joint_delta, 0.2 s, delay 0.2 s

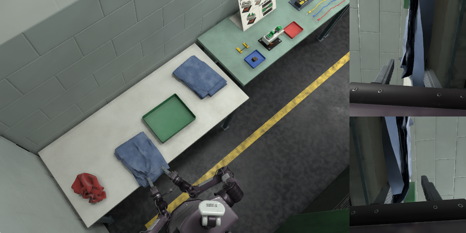R joints 22 24 -94 76 68 -13 -48, 506 -45 42, 98 20 -7, 7 2 100, 54. L joints 27 29 -102 78 71 -17 -41, 507 84 41, 98 -20 -7, -7 2 -100, 54. Torso joints 794. Base. Camera 140 170 2206, 27 -24 -93, -63 -77 1

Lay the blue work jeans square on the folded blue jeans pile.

R506497506496490498503499 L505498506496491498503499 B500500500
